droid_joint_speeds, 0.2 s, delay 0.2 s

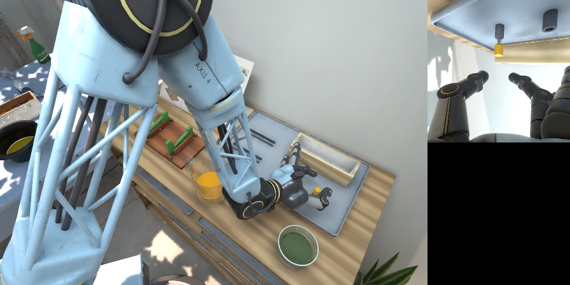R joints 49 36 -19 139 13 -56 -80, 262 -628 118, 13 -90 -41, 99 14 0, 41, tips 0 -33 176, 30 125 157, 0 31 178, -30 124 158. Torso joints 517. Base. Camera -10 -266 756, 62 -13 -78, -25 -97 -4

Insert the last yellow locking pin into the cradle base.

[0.07, 0.03, 0.08, -0.01, 0.02, -0.04, -0.04, 0.73, 0.000, 0.000, 0.000, 0.000, 0.000, 0.000, 0.000, 0.000, 0.000, 0.000, 0.000, 0.000, -0.001, 0.000, 0.000, 0.00]
